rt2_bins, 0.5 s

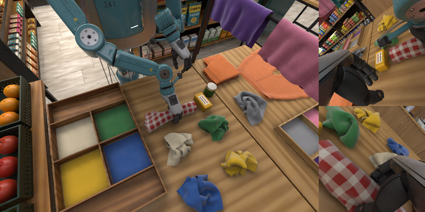R 563 72 774, 0 0 -100, 100 0 0, 42, tips 15 11 124, 23 69 126, 5 68 127. L 388 188 883, 7 4 -100, -88 -46 -9, 22, tips 15 -28 124, 21 -65 125, 4 -65 126. Base. Camera 822 -151 1379, -47 26 -85, 42 91 4

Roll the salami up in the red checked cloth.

0 128 128 138 128 128 128 185 128 128 128 128 127 128 128 128 128 128 128 128 128 128 128 196 128 128 128 128 128 128 128 128 128 128 128 128
